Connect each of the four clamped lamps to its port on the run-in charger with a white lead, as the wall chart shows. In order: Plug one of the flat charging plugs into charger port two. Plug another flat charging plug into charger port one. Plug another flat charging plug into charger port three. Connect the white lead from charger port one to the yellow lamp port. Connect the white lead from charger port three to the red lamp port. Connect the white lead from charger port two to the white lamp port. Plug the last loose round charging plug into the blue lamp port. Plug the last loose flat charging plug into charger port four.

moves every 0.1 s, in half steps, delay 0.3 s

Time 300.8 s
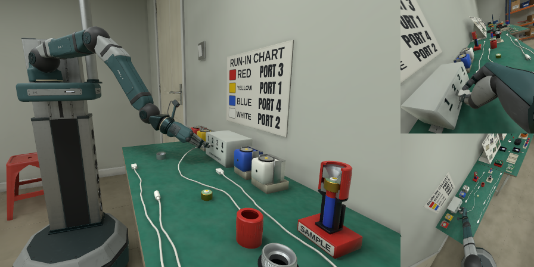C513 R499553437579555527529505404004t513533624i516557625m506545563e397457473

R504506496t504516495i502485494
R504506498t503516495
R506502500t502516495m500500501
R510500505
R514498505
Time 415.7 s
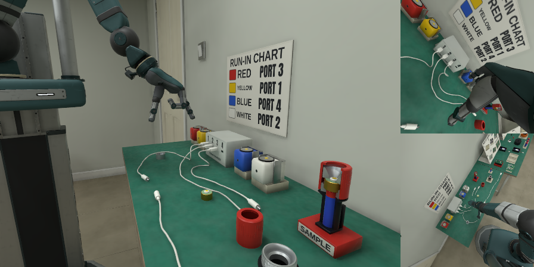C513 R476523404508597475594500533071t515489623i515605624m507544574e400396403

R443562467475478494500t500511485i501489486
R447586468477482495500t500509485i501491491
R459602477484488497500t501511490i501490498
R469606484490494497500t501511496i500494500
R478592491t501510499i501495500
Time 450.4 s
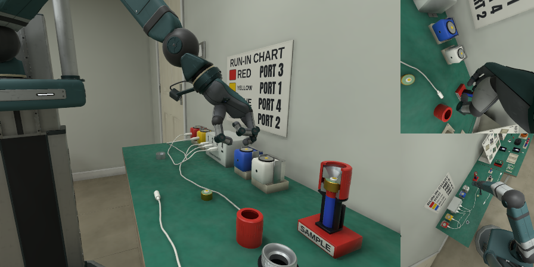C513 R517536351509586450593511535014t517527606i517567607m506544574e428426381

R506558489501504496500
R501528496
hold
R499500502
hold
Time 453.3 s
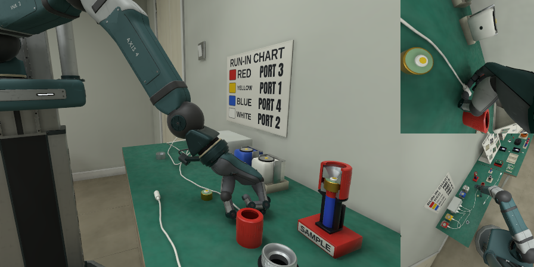C513 R520567343509587451596506528004t517533606i518559607m506544574e436450376

Rt501506496i501493496m500500497
Rt501509495i502490494
Rm500500497
Rt501510495i502489494m500500497
Rm500500497
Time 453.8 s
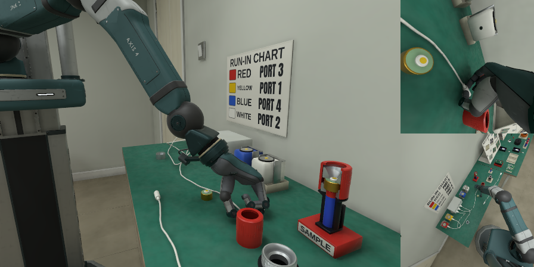C513 R520567343509587451596505527002t518534605i518558607m507544572e436449376

Rm500500497
R498500499m500500497
R498488499
R498472499m500500497
R500462500t500507497i502492496m500500497
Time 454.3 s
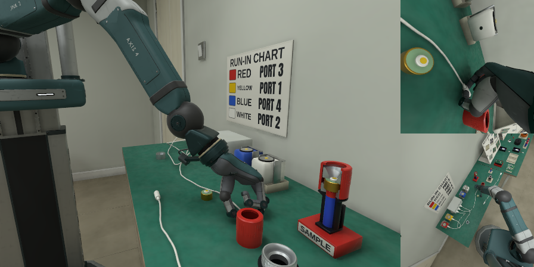C513 R520567343509587451596506527002t518535606i518558607m507544567e436449376

R500464500t500504499i501495498
R500478500m500501498
Rt500504498m500501499
Rt500505498i501494497
hold
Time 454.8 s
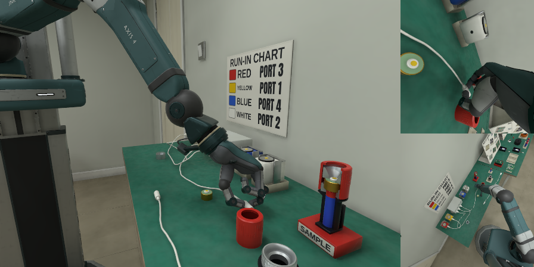C513 R520560343509587451596505528002t518534606i519557608m507544563e435443376

R500498500
R496488505495492503500
R493476510489484507500
R489464515484476512500
R487458515481472515500
R485456514479470514500
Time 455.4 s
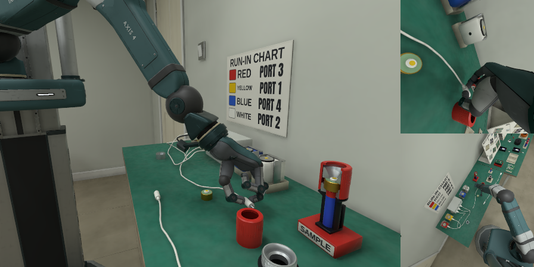C513 R519558344510585448594509532002t518534606i519557608m507545562e434441377

R484458516479468514500
R484462518481468515500
R484464518481468515500
R482466517481468515500
R480466517481468515500
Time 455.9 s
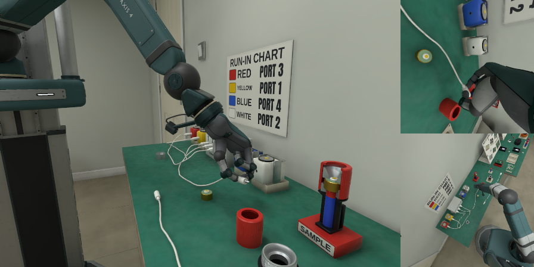C513 R516547348515576437580528553002t518534606i519557608m507545562e430431381

R479470519481468515500
R481474521481468513500
R481480521483468514500
R481484521483466514500
R481490521483466514500
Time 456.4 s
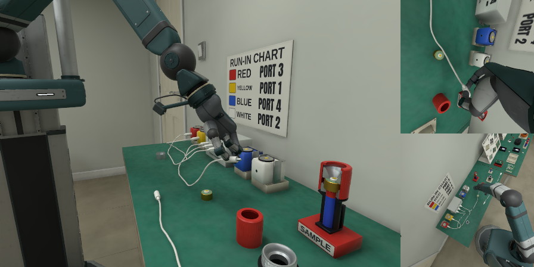C513 R511538353526567431558547567002t518534606i519557608m507545562e426423384

R485496520484466512500
R488504519484466512500
R488510519484464512500
R490518518484464512500
R493524517484464512500
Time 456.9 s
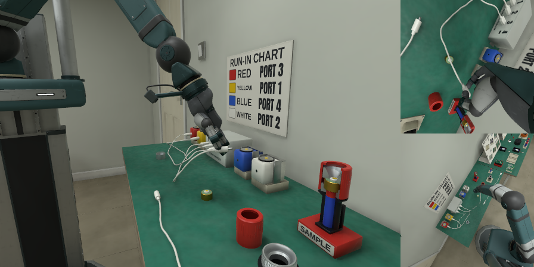C513 R508536359540560431531562572002t518534606i519557608m507545562e424419387

R497532516486466512500
R499538516486466512500
R501540517486464512500
R503540518486464510500
R515540519487466508500
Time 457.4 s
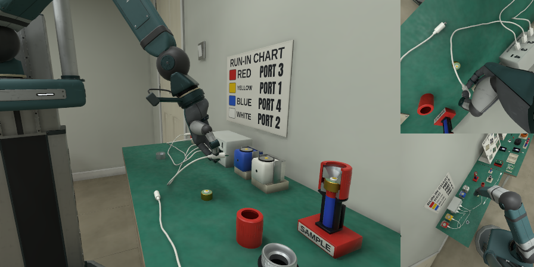C513 R507543363555556438501574567002t518534606i519557608m507545562e427422389

R527540521489470507500
R538534520494478505500
R541526517497488501500i501494496
R525514512
R511504506t499505498
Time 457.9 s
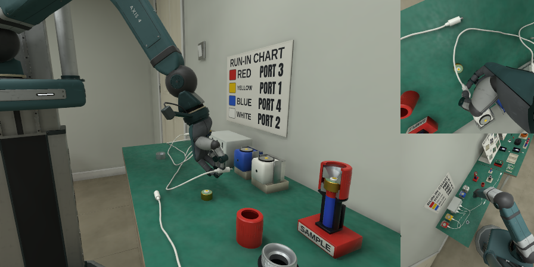C513 R513553369566555449478580556002t518534606i519557608m507545562e433431390

hold
hold
hold
hold
hold
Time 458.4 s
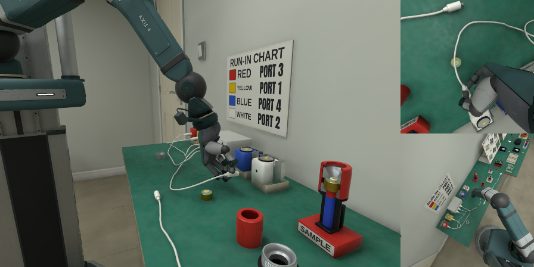C513 R516555370567555450477580556002t517534606i518557608m507545562e434434391

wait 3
R520502510503504505500
R540504521506508508500
R543504522506508508500
R535502515505504506500
R524500512
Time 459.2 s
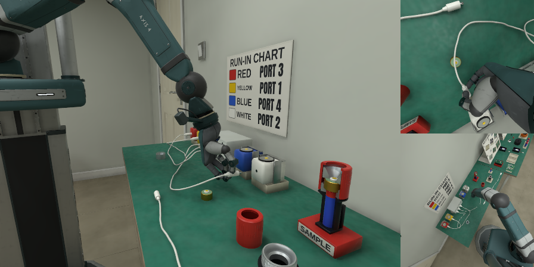C513 R519555371565557450476578557002t517534606i518557608m507545562e436437392

R520500510
R516500509
R513500506
R507500504
Rt501506498
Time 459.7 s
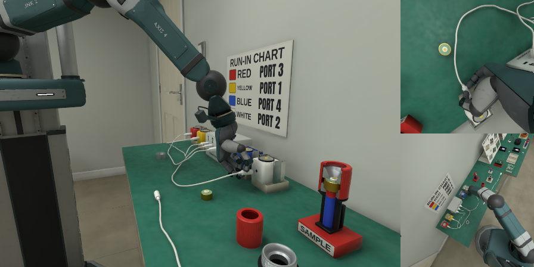C513 R526556375562560450475576560002t517534606i518557608m507545562e438443394

Rt501507497i502492496
Rt501508496
R503500499500498500500t501512494i502489493m500500501
R506498500498496499500t501513494i502488493
R514498502498494499500t500512494i501489493
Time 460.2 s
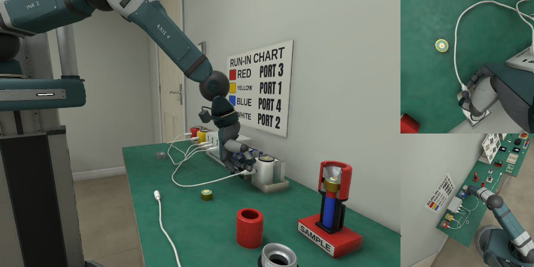C513 R527556376562560450475576560002t518534607i519557607m507545562e439444394

R520496504t501515492i503487492
R522494505t500517490i503485490
R518494504t500519489i503484490m500500499
Rt500521487i503482489
R505496497t501523485i504481487
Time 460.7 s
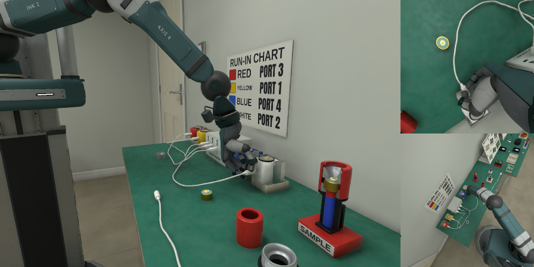C513 R529556376563560451473576559002t519534607i519556607m507545563e439445394

R499498496
R495498496
R493498496t501523484
R492500498
R492500498
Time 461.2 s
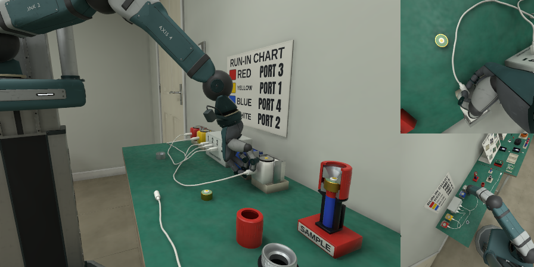C513 R530555376564559451473577558002t519534608i519556607m507545562e439445394

R494500498
R498498499
hold
Rt501521484i504482487
Rt501522484i504481487
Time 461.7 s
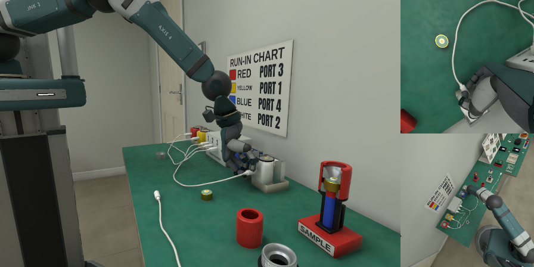C513 R529555376564559451473577558001t518534608i519556607m507545562e439445394

Rt502523483
Rt501518488i503485490
Rt500507496i501494497
Rt500499500i500501500
Rt500496500i499503500
Rt500494501i499505500
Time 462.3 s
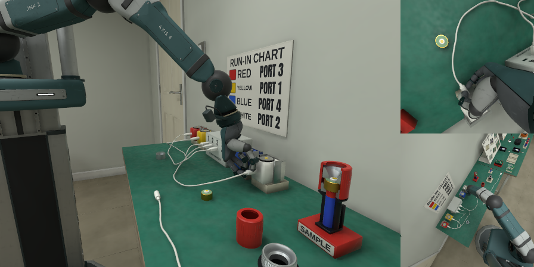C513 R529555376564560451473577559002t518534608i519556607m507545562e439445394

Rt500490500i499510500m500499505
R500500500t499494500i499508500m500499506
Rt499498498m500500507
Rm500500506
R494496505m500500505
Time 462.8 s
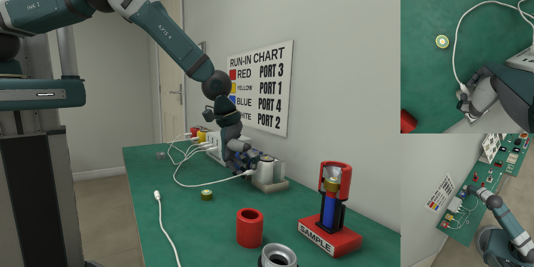C513 R529555376564559451474577559015t518525608i518566607m507544566e439444394

R487488508
R476478509500498500500m500500502
R468468507
R459452497500502500500
R452442487
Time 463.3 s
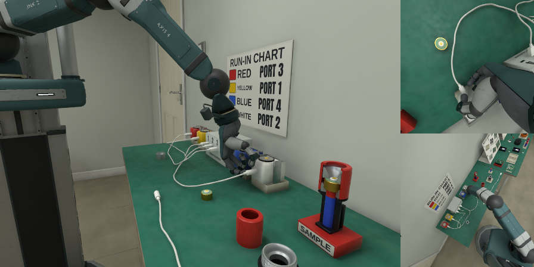C513 R527553377564559451473577558015t517526606i517567607m507544573e438441395

R454444481500504500500
R462456482499504502500
R478476489
hold
hold
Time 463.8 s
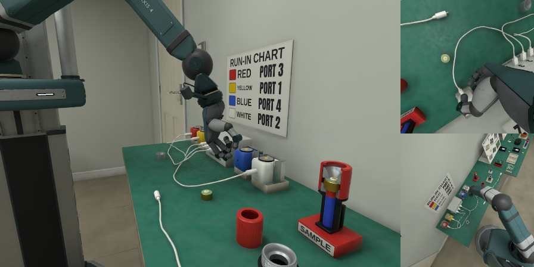C513 R516541375563559450475577559015t517526606i517567607m507544574e430425394

hold
hold
R512522508499496496500
R526546519499494491500
R530556524497492491500
R527546521499492491500
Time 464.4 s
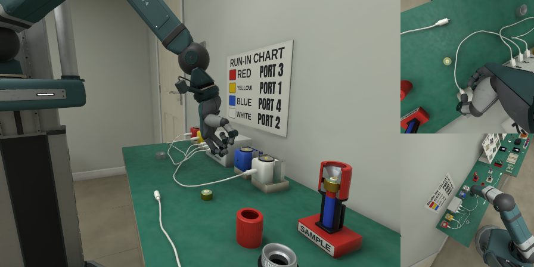C513 R515540374563559450474577559015t517526606i517567607m507544574e430425394

R515528513
R506510506
hold
hold
hold
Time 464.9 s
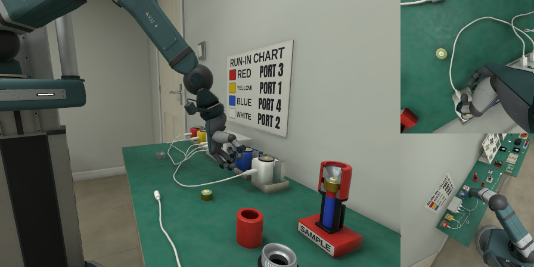C513 R521550379569555452476579556015t517526606i517567607m507544574e435434395

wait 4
R508506494
R518514489501502498500
R523520486
R523520486500502500500
R523518486
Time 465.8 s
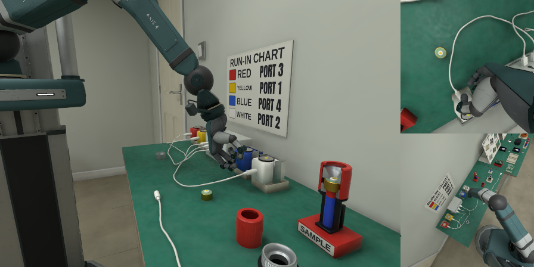C513 R523551378569555452476579556015t517526606i517567607m507544574e436436395

R521516486500502500500
R514508490
hold
hold
R500500500
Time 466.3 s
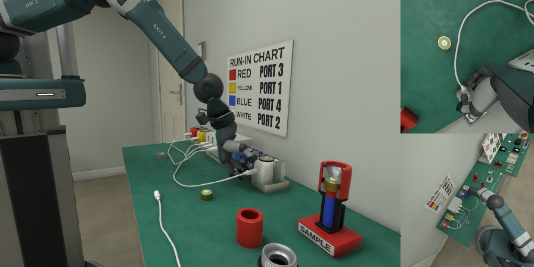C513 R529556375568555451478579557015t517526606i517567607m507544574e438443393

hold
Rt500505500i500495500
hold
Ri500495500
Rt500502500i500495500
Ri500495500
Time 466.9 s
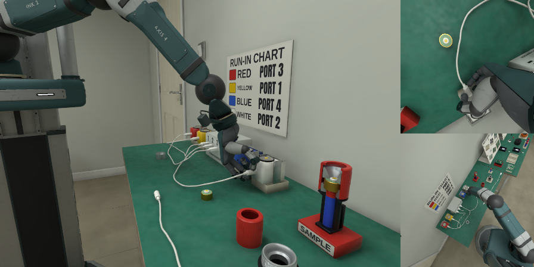C513 R529556375568554451478579557010t517529607i518564608m507544574e438443393

Rt500502500i500495500
Rt500503500i500495500
Rt500504500i500501500
Rt500500499i500499499
Rt501504497i501493496m500500499
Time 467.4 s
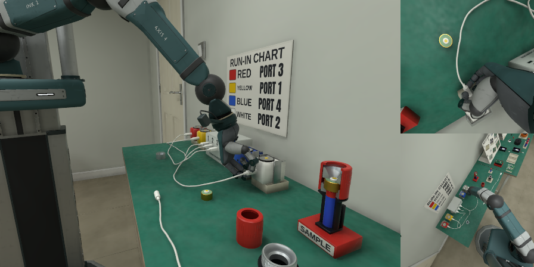C513 R529556375568554451478579557003t517533607i518558608m507544574e438443393

Rt502510494i503487493m500500497
Rt502514492i503485491
Rm500500497
Rt501514493i499486492m500500497
Rt502514493m500500497
Ri502485491m500500497
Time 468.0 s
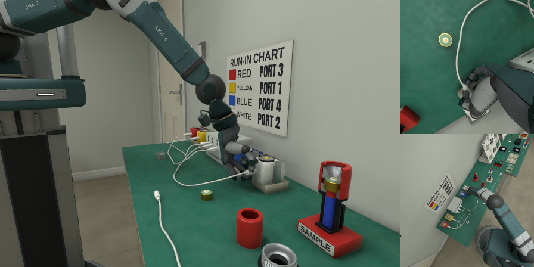C513 R529556375568554451478579557000t518535605i521556607m507544571e438443393

Rm500500497
hold
Ri503485490m500500497
hold
hold
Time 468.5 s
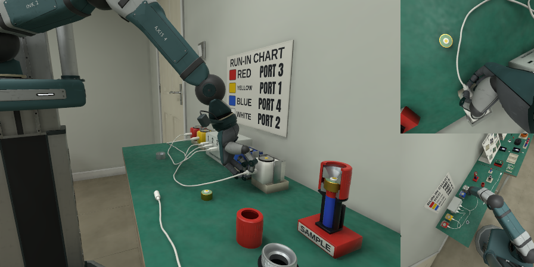C513 R529556374568554451478579557000t517535606i519556608m507544566e438443393

Rm500501498
hold
R501496503
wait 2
R507496504503506497500t504518489i504481486
R513494506506512495500t504520489i505480485
R518494508
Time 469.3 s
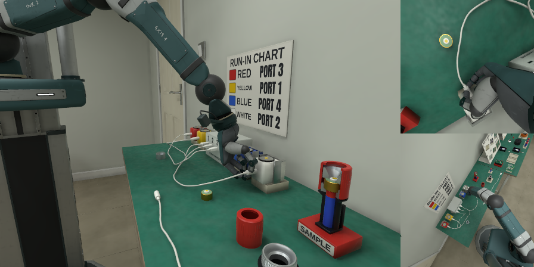C513 R529556374568554451478579557000t517535605i518556608m507545562e438443393

R520494509i505479484
R519492506501500496500
R517494505t503519488i505480485
R511494506
R505494504
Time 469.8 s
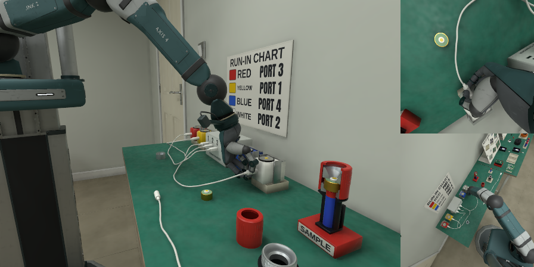C513 R530556375566555449481578560000t518536605i519556608m507545562e439444394

R499496502
R497496501
R497496501500502500500
R498496499
R500496500
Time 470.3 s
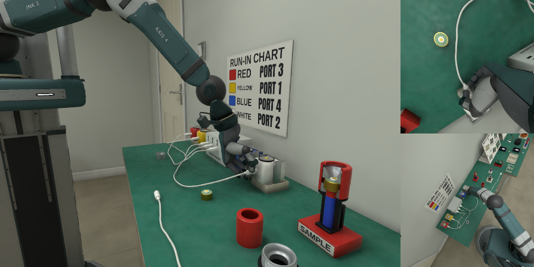C513 R530556375567554449483578560000t518536605i518556608m507545562e438443394

R504496501
hold
hold
Rt502515491i504484489
Rt500505498i501494497
Rt500499500i500501500
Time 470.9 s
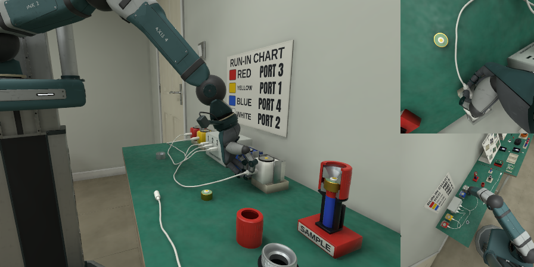C513 R530556375566554449483578560000t518536605i518556608m507545562e439444394

Rt500497500i500503500
Rt500495500i499504500
Rt499490501i498511498m500499505
R498500499500500500500t500493501i499511498m500499506
Rt500497501i500506499m500500506
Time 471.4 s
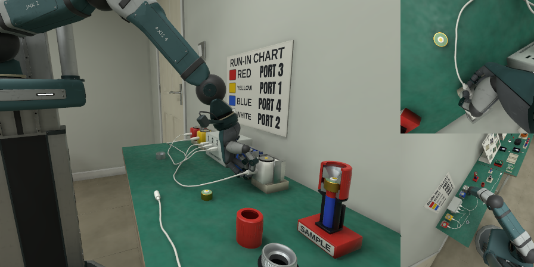C513 R530556375567554449483578560005t518533605i518560609m507545562e438443394

R497500501i500500501m499500506
R494496505m499500505
R487488508i500498500m500500504
R476478509500498500500m500500502
R468468507
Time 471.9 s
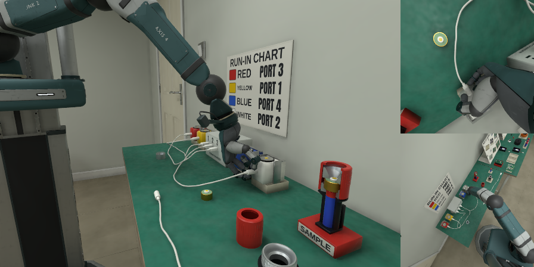C513 R530555375567554449483578560015t517526606i517569608m506544572e438443394

R459454497500502500500
R454442485
R455446482500504500500
R465458485
R480476490
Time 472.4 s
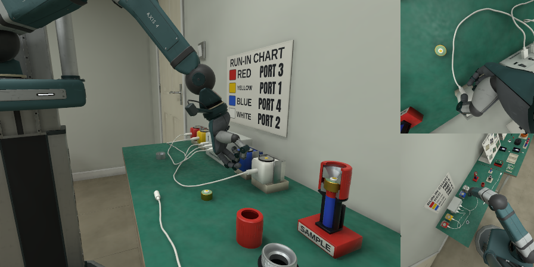C513 R521546376567554448483578560014t517527606i517568608m506544574e433430394

R494492494499502502500
R499500497
hold
R500500500500500500500
hold
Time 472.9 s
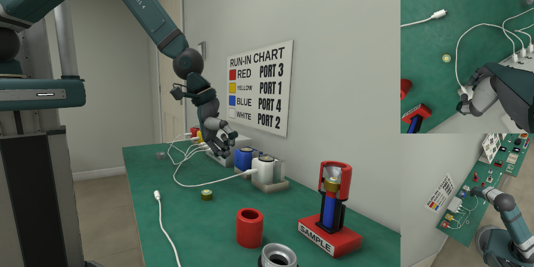C513 R516540374566554447484578560014t517527606i517568608m506544574e429424394

hold
R499502497
hold
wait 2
R498492508505510497500
R494484513509520497500
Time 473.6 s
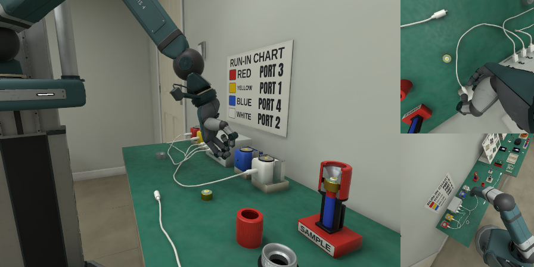C513 R516541373566554447484578560014t517527606i517568608m506544574e429424393

R492476518514526496500
R491472522516532495500
R491472522519534493500
R490474520518536495500
R490474520520534496500
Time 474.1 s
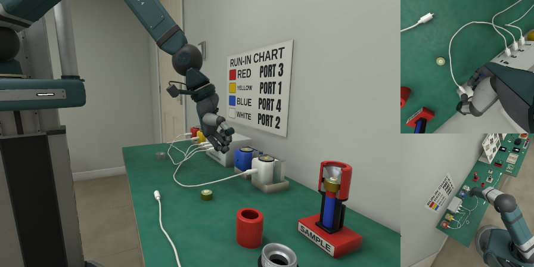C513 R514537377558557442498572569014t517527606i517568608m506544574e427421395

R491472522520534496500
R491472522521534494500
R491472522521534494500
R490474520520534496500
R491476520520534496500
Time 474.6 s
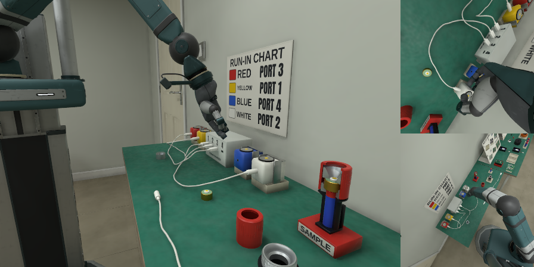C513 R511530382542565437524559577014t517527606i517568608m506544574e423415398

R490478524520534496500
R489478528523534495500
R486482531523534495500
R485484533522532497500
R484488537522532497500
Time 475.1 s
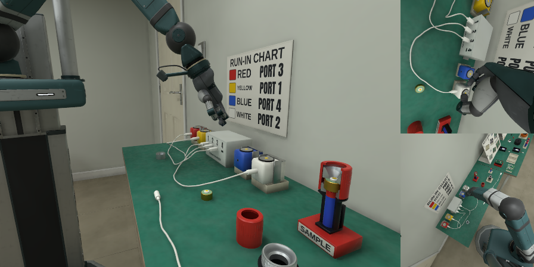C513 R508524388526576440550543575014t517527606i517568608m506544574e419410400

R481492540525532495500
R480496544525532495500
R479500546524532497500
R479502548526530498500
R478504550526530498500
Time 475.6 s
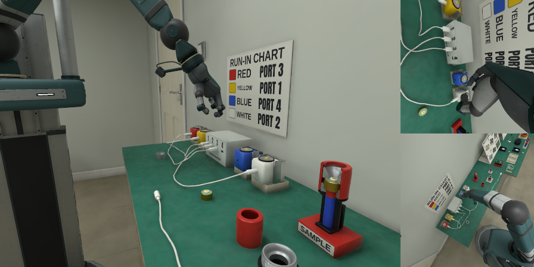C513 R503522398513586451572526564014t517527606i517568608m506544574e415406402

R476502549526530498500
R477500547526530498500
R475502545526530498500
R475504547526530498500
R477504547528530498500
